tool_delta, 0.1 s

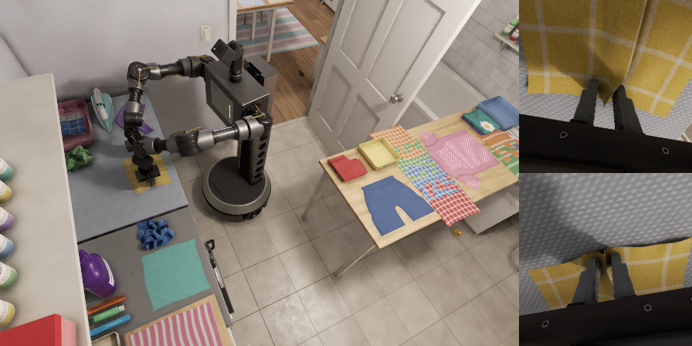R -546 1384 1021, 0 100 0, 89 0 45, 16. L -450 1384 834, 0 100 0, 89 0 46, 21. Base. Camera 2238, 8 83 56, 100 -9 0

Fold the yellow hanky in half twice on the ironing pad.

R500500502500500500504 L500499502500500500499 B500500500
